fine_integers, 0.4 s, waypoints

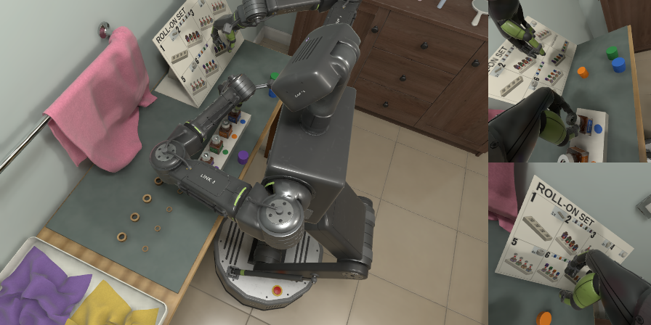R 351 -426 983, 0 1 -100, 91 -42 0, 33, tips 15 23 124, 23 71 125, 6 71 125, -10 41 66, -21 39 60. L 260 -250 896, -1 3 -100, -50 87 3, 11, tips 17 -28 124, 16 -63 125, 6 -45 62, -10 -43 56, -22 -42 50. Base. Camera 95 491 1836, 7 -49 -87, -97 -25 6
35077,-42632,98278,-26448,-16849,-6,3287,1507,2289,12437,2342,7070,12507,634,7082,12499,-971,4062,6571,-2127,3919,5956,26006,-25036,89584,-8058,30352,543,1109,1655,-2816,12370,1627,-6314,12494,617,-4537,6221,-984,-4315,5606,-2176,-4196,5042,0,0,0

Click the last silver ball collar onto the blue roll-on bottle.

35109,-42650,98260,-26446,-16848,-12,3293,1519,2267,12440,2364,7036,12503,632,7109,12579,-970,4059,6546,-2108,3858,5927,26008,-24901,89072,-8062,30368,692,0,1915,-5035,11665,1934,-4089,11627,615,-4541,6217,-995,-4336,5601,-2138,-4199,5032,13,0,1
